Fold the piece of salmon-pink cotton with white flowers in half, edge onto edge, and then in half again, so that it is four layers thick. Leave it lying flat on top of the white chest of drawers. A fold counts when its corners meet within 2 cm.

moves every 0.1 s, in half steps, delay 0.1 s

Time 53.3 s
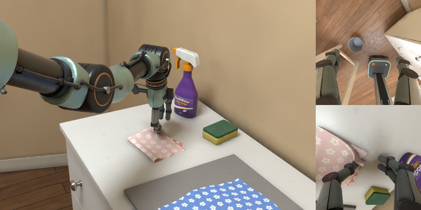C527 R507640508513596524527473592044t500469645i512530647m488530647e466573421 L362627536500600500596500472126t500575645i512426647m488426647e339574460

R495496520508500497500
R496498518508500497500
R496498516507500498500
R494498509504500499500
hold
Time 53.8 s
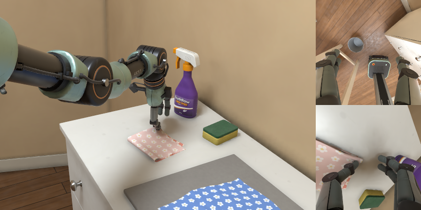C527 R506640514514594531527467590044t500469645i512530647m488530647e465571423 L362627536500600500596500472126t500575645i512426647m488426647e339574460

hold
hold
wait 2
R498496493
hold
hold
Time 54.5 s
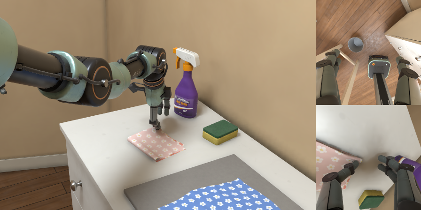C527 R506640514515594531527466590044t500469645i512530647m488530647e465571423 L362627536500600500596500472126t500575645i512426647m488426647e339574460

hold
R498498493499500501500
R498500490
R498502487497500500500
R498504487
R498500490
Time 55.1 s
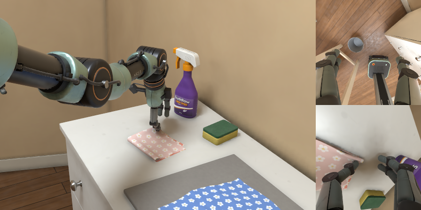C527 R506641513514594530527468591044t500469645i512530647m488530647e465571423 L362627536500600500596500472126t500575645i512426647m488426647e339574460

hold
hold
hold
R497498497
R499500499
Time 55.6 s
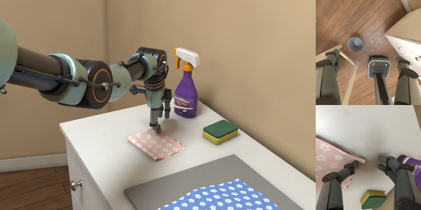C527 R506641512514595529527468591044t500469645i512530647m488530647e465572422 L362627536500600500596500472126t500575645i512426647m488426647e339574460

R499500499
R497502497
R497502497
R500500497
R500500497
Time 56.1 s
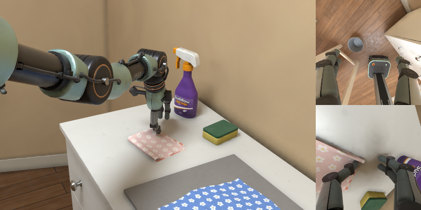C527 R506643512514595529527468591044t500469645i512530647m488530647e465570424 L362627536500600500596500472126t500575645i512426647m488426647e339574460

R499502496
hold
R497502494
hold
hold
hold
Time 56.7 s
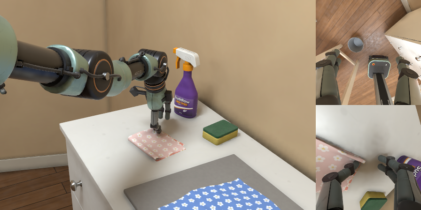C527 R506643513514595529527468591043t500470645i512530647m488530647e466568425 L361627536500600500596500472126t500575645i512426647m488426647e339574460

Rt500498501
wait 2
R496488493499502501500t500504501i500495500m500495500
R497470489494508506500t500505500
R501448476493528513500i500495500m500495500
R507434462490548519500t500506500i500495500m500495500
R511444452490566521500t500502500i500499500m500499500
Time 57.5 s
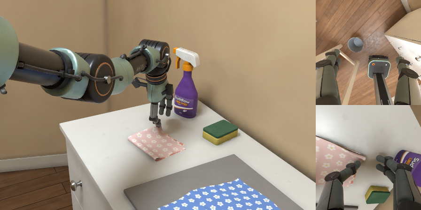C527 R507636510512597523541474587034t500474646i512525647m488525647e466569424 L362627537500600500596500472126t500575645i512426647m488426647e339574460

R516454452493578521500t500505499i500496499m500496499
R516468455495582520500t500502500i500499500m500499500
R518474459496584516500t500505498i500496499m500496499
R515478464496584513500t500501500i500499500m500499500
R517480466496584513500t500504499i500497499m500497499
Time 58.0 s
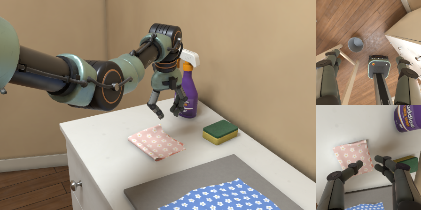C527 R511626498507599512592489537025t500479645i512522646m488521646e471571420 L362627536500600500596500472126t500575645i512426647m488426647e339574460

R515480470497584511500t500498501i500500501m500500501
R515482473499584510500
R517484474497586509500
R514488477497584509500
R514488480499584507500
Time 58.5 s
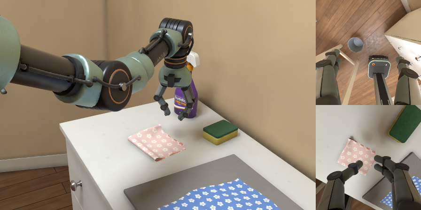C527 R516622491503600506592499460026t500478645i512521647m488521647e475571418 L362627536500600500596500472126t500575645i512426647m488426647e339574460

R514490480497586506500
R512490481497586506500
R511490483497584506500
R512490481497586503500
R511490483497582503500
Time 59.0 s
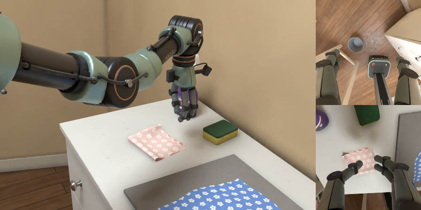C527 R520621487501600503543502410026t500478645i512521647m488521647e478568417 L362627536500600500596500472126t500575645i512426647m488426647e339574460

R507494487497566503500
R506494491499550501500
R501496493500526500500
hold
hold
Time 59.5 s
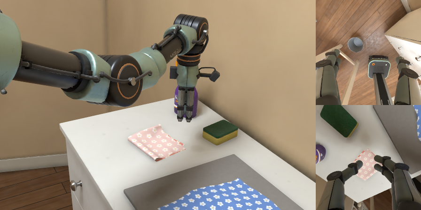C527 R522620485500600501490501400026t500478645i512521647m488521647e480567416 L362627536500600500596500472126t500575645i512426647m488426647e339574460

hold
hold
hold
R497496500
hold
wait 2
